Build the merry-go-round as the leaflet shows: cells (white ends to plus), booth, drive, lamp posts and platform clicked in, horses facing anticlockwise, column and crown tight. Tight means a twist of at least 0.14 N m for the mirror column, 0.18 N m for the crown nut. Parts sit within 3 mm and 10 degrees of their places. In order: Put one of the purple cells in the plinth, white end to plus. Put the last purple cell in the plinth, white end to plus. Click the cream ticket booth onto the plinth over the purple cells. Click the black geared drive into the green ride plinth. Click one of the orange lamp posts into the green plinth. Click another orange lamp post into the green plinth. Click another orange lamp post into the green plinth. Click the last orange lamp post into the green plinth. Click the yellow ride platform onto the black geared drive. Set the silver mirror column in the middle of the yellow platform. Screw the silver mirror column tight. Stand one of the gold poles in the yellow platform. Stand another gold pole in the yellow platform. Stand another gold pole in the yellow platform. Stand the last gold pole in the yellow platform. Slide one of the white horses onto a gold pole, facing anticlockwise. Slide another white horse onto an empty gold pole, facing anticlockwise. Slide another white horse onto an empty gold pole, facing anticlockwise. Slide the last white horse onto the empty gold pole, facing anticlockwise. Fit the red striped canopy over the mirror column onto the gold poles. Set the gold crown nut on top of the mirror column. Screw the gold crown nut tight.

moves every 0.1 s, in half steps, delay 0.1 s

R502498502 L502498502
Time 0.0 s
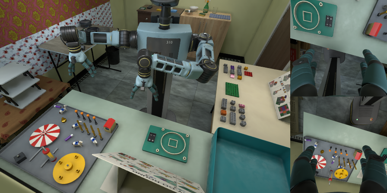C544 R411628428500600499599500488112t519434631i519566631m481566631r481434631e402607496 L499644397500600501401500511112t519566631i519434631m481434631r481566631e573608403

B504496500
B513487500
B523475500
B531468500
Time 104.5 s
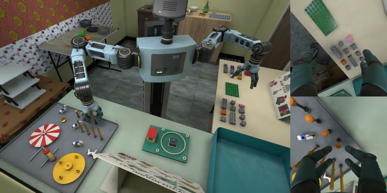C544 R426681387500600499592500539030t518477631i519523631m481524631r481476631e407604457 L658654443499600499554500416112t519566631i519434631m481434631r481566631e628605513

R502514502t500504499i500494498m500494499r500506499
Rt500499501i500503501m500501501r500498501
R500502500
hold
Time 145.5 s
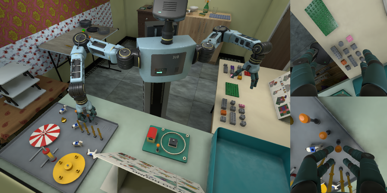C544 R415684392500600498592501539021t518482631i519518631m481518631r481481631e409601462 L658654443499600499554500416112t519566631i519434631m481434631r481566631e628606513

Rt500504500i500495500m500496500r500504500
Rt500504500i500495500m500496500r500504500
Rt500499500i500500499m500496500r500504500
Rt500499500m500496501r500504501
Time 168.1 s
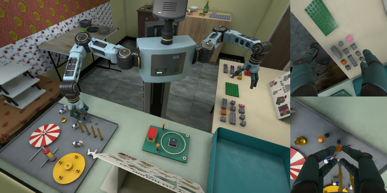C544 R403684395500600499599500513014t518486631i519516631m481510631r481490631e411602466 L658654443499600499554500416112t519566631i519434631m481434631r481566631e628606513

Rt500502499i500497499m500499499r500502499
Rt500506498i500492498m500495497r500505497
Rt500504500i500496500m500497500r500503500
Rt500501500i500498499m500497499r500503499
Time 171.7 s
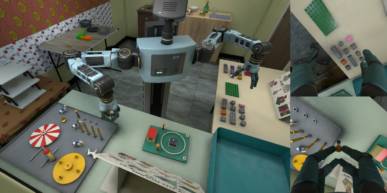C544 R459660371499600500599501516012t518487630i519514630m481506631r481494631e404609428 L658654443499600499554500416112t519566631i519434631m481434631r481566631e628606513

R636490438e563544341
R638490438e581536348
R638492436498498498500e596524359
R640496438498496498500
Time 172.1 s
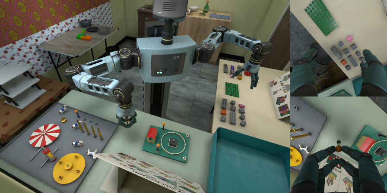C544 R481658362499600500599501517012t518487630i519514630m481506631r481494631e414616401 L659654442499600499554500416112t519566631i519434631m481434631r481566631e628606513

R638500440
R636500442
R632500442498498500500
R632500442
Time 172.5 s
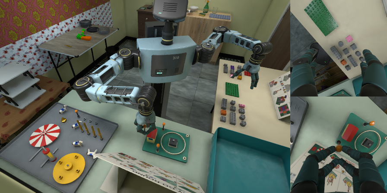C544 R503658352499600501598501518012t518487630i519514630m481506631r481494631e432619382 L659654442499600499554500416112t519566631i519434631m481434631r481566631e628606513

R634504440498496498500
R636512440
R636520438
R632532438496498498500
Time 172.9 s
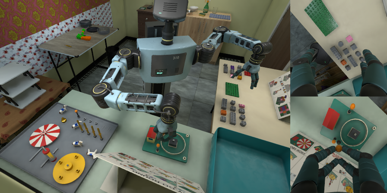C544 R526659343499600501598501520012t518487630i519514630m481506631r481494631e454620371 L659654442499600499554500416112t519566631i519434631m481434631r481566631e628606513

R628542439496498498500
R612556444
R591572453
R562578466e585512512
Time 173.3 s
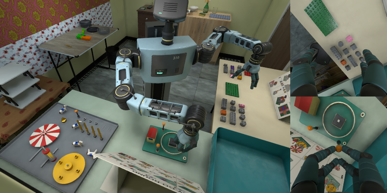C544 R546666334499600502598501521012t518487630i519514630m481506631r481494631e478620369 L659654442499600499554500416112t519566631i519434631m481434631r481566631e628606513

R532572478e551516510
R511552487
R500530494
hold
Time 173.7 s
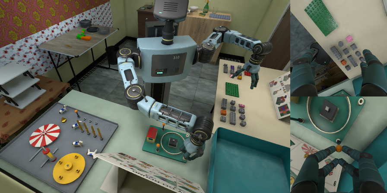C544 R553677330499600500598501521012t518487630i519514630m481506631r481494631e489623372 L659654442499600499554500416112t519566631i519434631m481434631r481566631e628606513

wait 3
R498498500
hold
R498498500
hold
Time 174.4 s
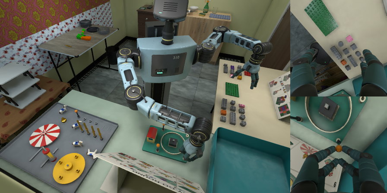C544 R553678330500600500598501521012t518487630i519514630m481506631r481494631e489623372 L659654442499600499554500416112t519566631i519434631m481434631r481566631e628606513

hold
hold
hold
R494498504
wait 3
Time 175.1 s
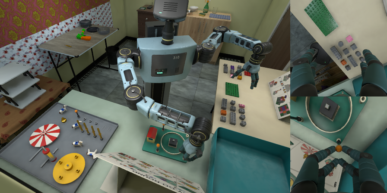C544 R552678330500600500598501521012t518487630i519514630m481506631r481494631e488623371 L659654442499600499554500416112t519566631i519434631m481434631r481566631e628606513

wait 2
R498500502
R496502502502500500500
R496506502
R496510500
R498510500
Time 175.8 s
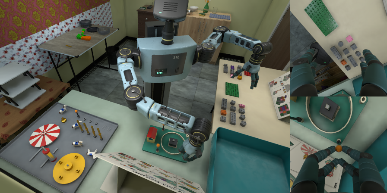C544 R552678330499600500598500521012t518487630i519514630m481506631r481494631e488623371 L659654442499600499554500416112t519566631i519434631m481434631r481566631e628606513

R498510500
R498508502
R496506502
R496504502
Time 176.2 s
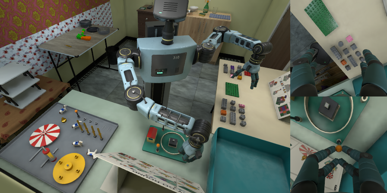C544 R552680330499600501598500521012t518487630i519514630m481506631r481494631e489624372 L659654442499600499554500416112t519566631i519434631m481434631r481566631e628606513

hold
hold
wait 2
R498502500
R498506500
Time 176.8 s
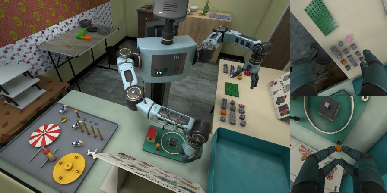C544 R552681330499600501598500521012t518487630i519514630m481506631r481494631e489624372 L659654442499600499554500416112t519566631i519434631m481434631r481566631e628606513

R498510500
R498508502
R496508502
hold
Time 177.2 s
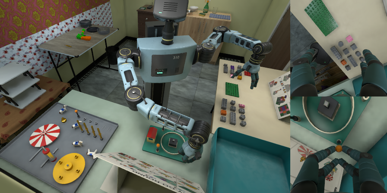C544 R552682330499600501598500521012t518487630i519514630m481506631r481494631e489625372 L659654443499600499554500416112t519566631i519434631m481434631r481566631e628606513

R496506500
R498498500
hold
hold
R496500500
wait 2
R496498500
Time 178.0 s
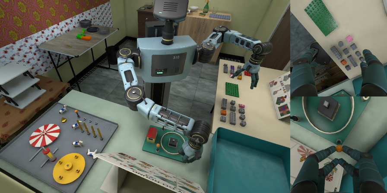C544 R552682330499600501598500521012t518487630i519515630m481506631r481494631e489625372 L659654442499600499554500416112t519566631i519434631m481434631r481566631e628606513

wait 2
R498498502t500502500i500496499m500496499r500504499
R498496502t500499500i500499500m500501500r500501500
Rt500498500i500502500m500502500r500498500
Rt500496500i500504500m500504500r500496500
Rt500491500i500509500m500514500r500485500
Rt500493501i500509500r500486500
Ri500504500
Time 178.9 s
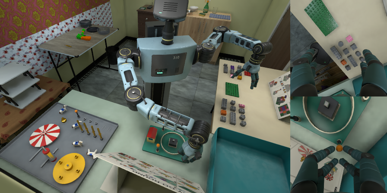C544 R552681330499600501598500521021t518483630i519519631m481511631r481489631e489625372 L659654442499600499554500416112t519566631i519434631m481434631r481566631e628606513

Ri500499500
hold
R498498502m500501500
hold
hold
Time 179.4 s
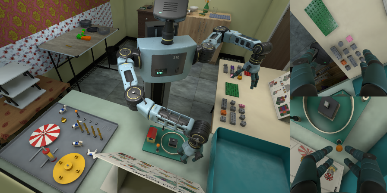C544 R552681330499600501598500521028t518478631i519522631m481522631r481478631e489625372 L659654442499600499554500416112t519566631i519434631m481434631r481566631e628606513

R496482502
R492470503
R482462507
R465466517
R432470531
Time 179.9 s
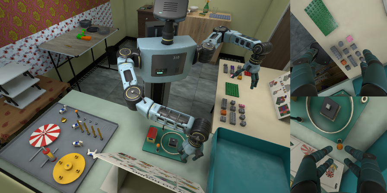C544 R551678330499600500598501521028t518478631i519522631m481522631r481478631e487624371 L659654442499600499554500416112t519566631i519434631m481434631r481566631e628606513

R399472545
R374476557
R362478562e347502517
R358480566502502502500
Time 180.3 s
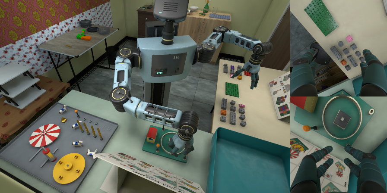C544 R539673335500600499598500521028t518478631i519522631m481522631r481478631e470624370 L659654442499600499554500416112t519566631i519434631m481434631r481566631e628606513

R358482568
R363486570502502502500
R365488570502502502500
R362490566
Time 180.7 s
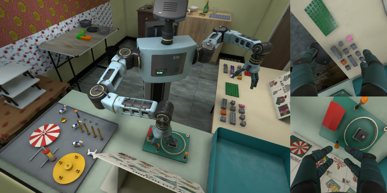C544 R516670345500600499598500520028t518478631i519522631m481522631r481478631e446624375 L659654442499600499554500416112t519566631i519434631m481434631r481566631e628606513

R360494564502504502500
R360494562
R362494564
R364490566502502502500
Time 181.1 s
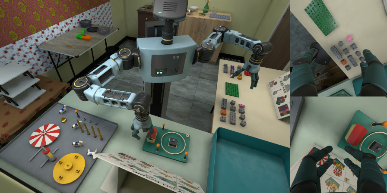C544 R494669355500600498598500519028t518478631i519522631m481522631r481478631e426622388 L659654442499600499554500416112t519566631i519434631m481434631r481566631e628606513

R366490566
R366488568502502502500
R366490568502504502500
R367494570
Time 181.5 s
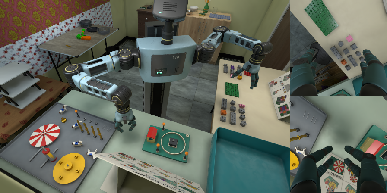C544 R473667365500600498598500518028t518478631i519522631m481522631r481478631e410616409 L659654442499600499554500416112t519566631i519434631m481434631r481566631e628606513

R366498568e475446660
R364502566e491450661
R362504560502502500500e507460650
R358504562
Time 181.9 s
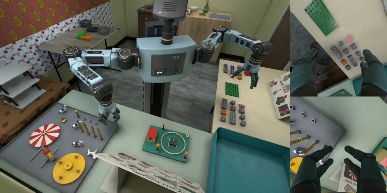C544 R451667375500600498599501517028t518478631i519522631m481522631r481478631e404607435 L659654443499600499554500416112t519566631i519434631m481434631r481566631e628606513

R358502564500504502500
R360502566
R360502566
R362504566500502502500e538484582
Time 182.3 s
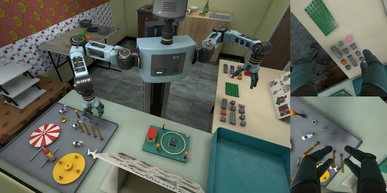C544 R425668386500600498599500515028t518478631i519522631m481522631r481478631e409600461 L658654443499600499554500416112t519566631i519434631m481434631r481566631e628606513

R362508566e533494566
R364516566e528500552
R372524561500502502500e518504533
R401528547
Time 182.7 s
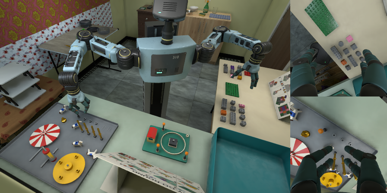C544 R406669394500600498599500514028t518478631i519522631m481522631r481478631e413599469 L659654443499600499554500416112t519566631i519434631m481434631r481566631e628606513

R436528531
R469528516
R488524507
R496518502
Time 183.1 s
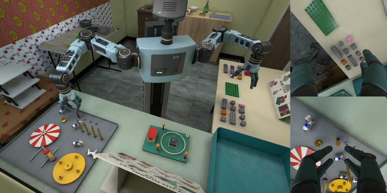C544 R393673401500600498599500514028t518478631i519522631m481522631r481478631e414600472 L658654443499600499554500416112t519566631i519434631m481434631r481566631e628606513

R498510498
hold
hold
R502500498
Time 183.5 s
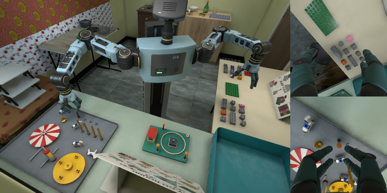C544 R392676401499600498599501514028t518478631i519522631m481522631r481478631e414600471 L658654443499600499554500416112t519566631i519434631m481434631r481566631e628606513

hold
hold
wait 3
R502500498
R504500498
